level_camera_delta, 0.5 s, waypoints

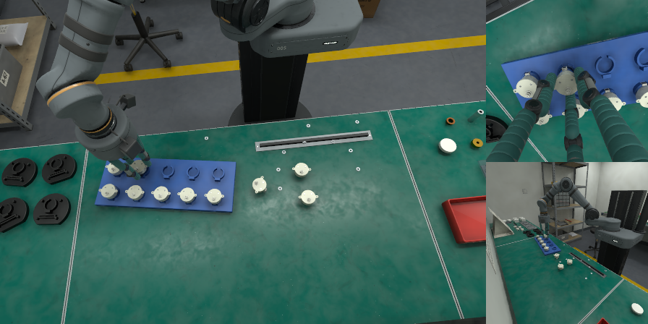R -292 672 299, 0 100 0, 89 0 45, 33. Base. Camera 1528, -4 91 41, 100 4 0

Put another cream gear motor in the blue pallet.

R502505500500501500494
